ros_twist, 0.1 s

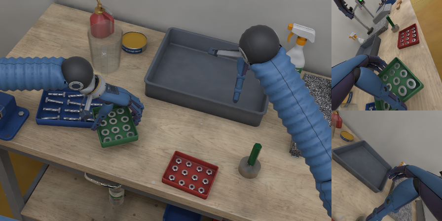R 786 -223 280, 0 0 -100, 100 0 0, 116, tips 15 -27 139, 23 111 142, 6 111 142, -11 111 137. L 674 92 86, 0 0 -100, -56 83 0, 108, tips 15 24 140, 23 -99 142, 6 -99 142, -11 -98 137. Camera -94 -223 1105, 64 14 -75, 31 -95 8

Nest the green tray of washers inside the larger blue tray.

right_twist: {linear: {x: 0.002, y: 0.004, z: -0.001}, angular: {x: 0.00, y: 0.00, z: 0.00}}
right_gripper: {position: 0.116}
right_thumb: {thumb_x: 0.000, thumb_y: 0.000, thumb_z: 0.000}
right_index: {index_x: 0.000, index_y: 0.000, index_z: 0.000}
right_middle: {middle_x: 0.000, middle_y: 0.000, middle_z: 0.000}
right_ring: {ring_x: 0.000, ring_y: 0.000, ring_z: 0.000}
left_twist: {linear: {x: 0.039, y: 0.082, z: -0.002}, angular: {x: 0.00, y: -0.05, z: 0.64}}
left_gripper: {position: 0.093}
left_thumb: {thumb_x: 0.000, thumb_y: 0.000, thumb_z: 0.000}
left_index: {index_x: 0.000, index_y: 0.000, index_z: 0.000}
left_middle: {middle_x: 0.000, middle_y: 0.000, middle_z: 0.000}
left_ring: {ring_x: 0.000, ring_y: 0.000, ring_z: 0.000}
